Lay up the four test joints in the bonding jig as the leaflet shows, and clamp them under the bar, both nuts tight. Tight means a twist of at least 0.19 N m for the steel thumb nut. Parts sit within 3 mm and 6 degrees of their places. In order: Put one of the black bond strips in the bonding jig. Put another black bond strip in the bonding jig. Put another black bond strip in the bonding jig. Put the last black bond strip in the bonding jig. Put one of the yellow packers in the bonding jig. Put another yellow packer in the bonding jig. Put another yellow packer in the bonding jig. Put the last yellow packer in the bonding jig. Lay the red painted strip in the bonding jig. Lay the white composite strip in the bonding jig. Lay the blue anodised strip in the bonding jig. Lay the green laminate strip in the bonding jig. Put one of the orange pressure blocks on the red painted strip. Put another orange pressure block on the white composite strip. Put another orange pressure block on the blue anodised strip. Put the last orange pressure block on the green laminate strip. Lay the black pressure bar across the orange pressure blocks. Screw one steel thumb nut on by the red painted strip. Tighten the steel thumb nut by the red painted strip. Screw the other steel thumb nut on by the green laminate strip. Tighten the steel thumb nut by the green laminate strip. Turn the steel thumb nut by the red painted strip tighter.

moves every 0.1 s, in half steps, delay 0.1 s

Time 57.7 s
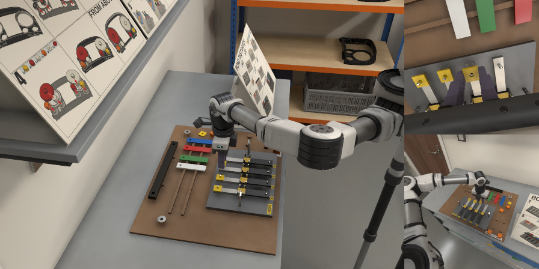C537 R513715497500600500520500598024e564639424

R498514500
R498518500
R498524500
R498526500
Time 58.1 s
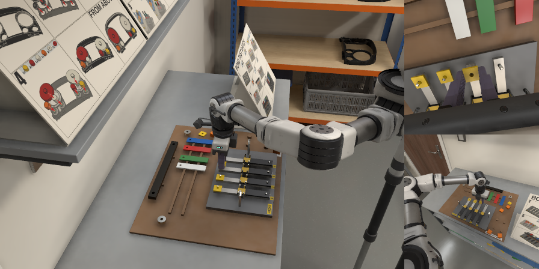C537 R513715497500600500520500598024e563639424

R500530500
R498502500
hold
hold
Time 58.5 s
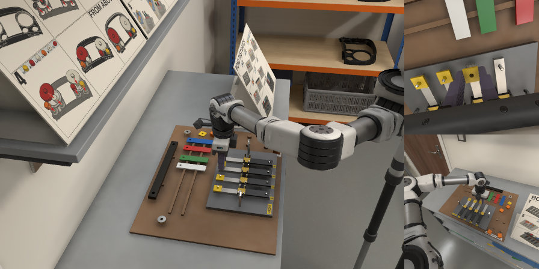C537 R513716497500600500520500598024e563639424

hold
hold
hold
R500494500501500508500
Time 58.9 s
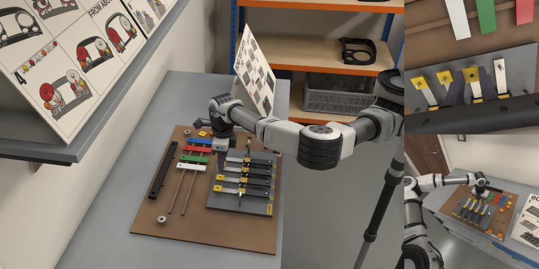C537 R512716497500600500520500598024e563639424

R498488498503500514500
R498490498503500510500
R500496500
hold
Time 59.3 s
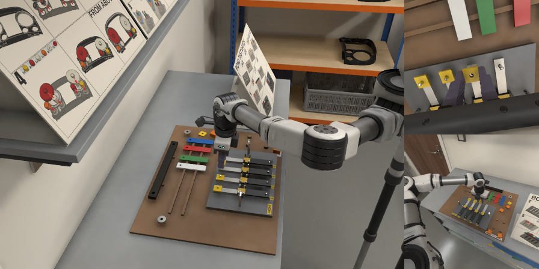C537 R512714497494600502520500598024e565638422

hold
hold
R502500500
R504502502
R504506502
